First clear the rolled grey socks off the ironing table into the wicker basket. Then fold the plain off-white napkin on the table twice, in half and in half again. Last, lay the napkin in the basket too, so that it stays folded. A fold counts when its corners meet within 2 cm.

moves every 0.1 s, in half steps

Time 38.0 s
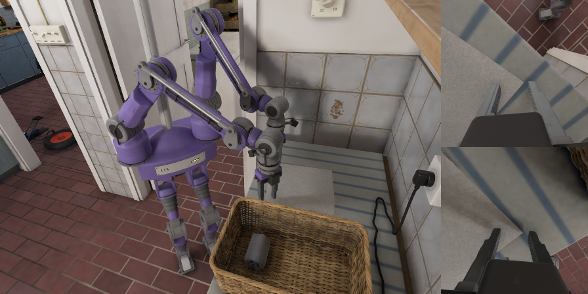C535 R528676411501600501411501455042e445571453 L543675464501600499457501590042e486547507

R500522500 L500522500
R500514500 L500512500
R500506500500500500491 L502506499500500500491
R504506502 L502506496
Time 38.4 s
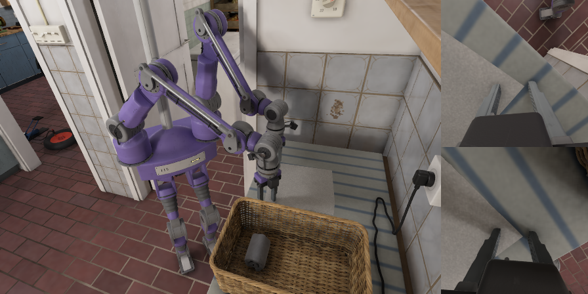C535 R528678411501600501411502455037e446572453 L543678464501600499457501590042e488548505

R507506502498500501488 L504506492500500500483
R511506504 L505506491
R510506502500500500490 L505506493501500502490
R511506504500500500490 L506506492501500502490
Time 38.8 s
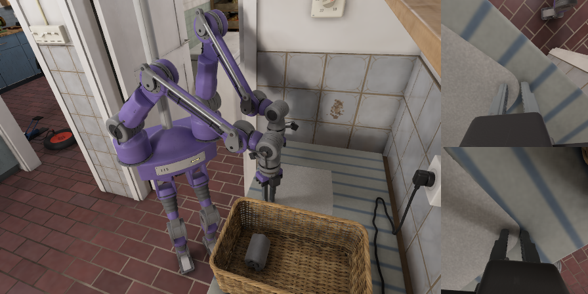C535 R530678412502600501411502455015e447573453 L544678462501600498457502590018e489548504

R508508501500500503494 L506506492503500500491
R510508502 L506506492
R508508501500502500495 L506506492501500502495
R511508501 L507506489500500500495
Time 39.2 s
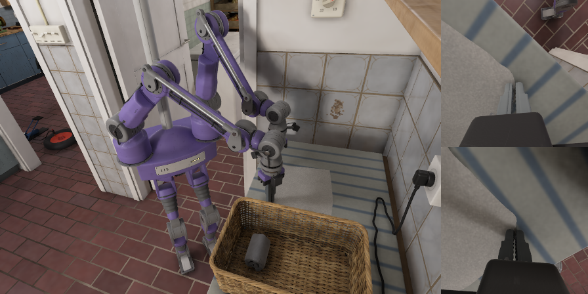C535 R531678413501600501410502455002e448573453 L545678460501600499457501590002e490548503

R511508501500500500500 L507506489
hold
R506508501
hold
hold
